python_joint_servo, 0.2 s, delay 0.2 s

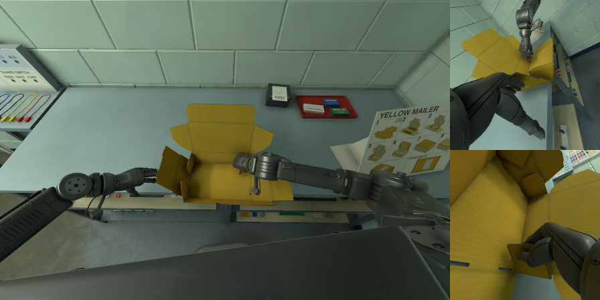R joints 33 47 -73 116 15 -53 15, 433 -118 841, 29 -24 -93, 56 83 -4, 0, tips 14 33 104, 18 43 106, 6 42 104, -10 39 101, -23 40 92. L joints -8 67 -21 115 101 -40 -62, 371 231 891, 9 -23 -97, -37 89 -24, 81, tips 13 10 103, 18 -89 104, 3 -90 105, -11 -90 102, -24 -88 86. Torso joints 800. Base. Head -7 56. Camera 123 -8 1458, 55 -7 -83, -12 -99 0
right.servo_j([0.579, 0.823, -1.277, 2.029, 0.261, -0.923, 0.256])
right.gripper.move(0.000)
right.move_thumb(0.014, 0.033, 0.104)
right.move_index(0.018, 0.043, 0.106)
right.move_middle(0.006, 0.042, 0.104)
right.move_ring(-0.010, 0.039, 0.101)
right.move_little(-0.023, 0.040, 0.092)
left.servo_j([-0.134, 1.164, -0.366, 2.001, 1.759, -0.692, -1.075])
left.gripper.move(0.081)
left.move_thumb(0.013, 0.010, 0.103)
left.move_index(0.018, -0.089, 0.104)
left.move_middle(0.003, -0.090, 0.105)
left.move_ring(-0.011, -0.090, 0.102)
left.move_little(-0.024, -0.088, 0.086)
torso.move(0.800)
base.move(0.000, 0.000, 0.000)
head.move(-0.120, 0.984)

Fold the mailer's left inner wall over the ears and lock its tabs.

right.servo_j([0.540, 0.819, -1.274, 2.035, 0.161, -0.916, 0.284])
right.move_thumb(0.016, 0.067, 0.084)
right.move_index(0.015, 0.021, 0.094)
right.move_middle(0.004, 0.033, 0.098)
right.move_ring(-0.009, 0.035, 0.099)
left.servo_j([-0.148, 1.126, -0.432, 2.169, 1.363, -0.512, -0.616])
left.move_index(0.017, -0.089, 0.104)
left.move_middle(0.004, -0.089, 0.105)
left.move_little(-0.023, -0.088, 0.086)
base.move(0.000, 0.000, 0.001)
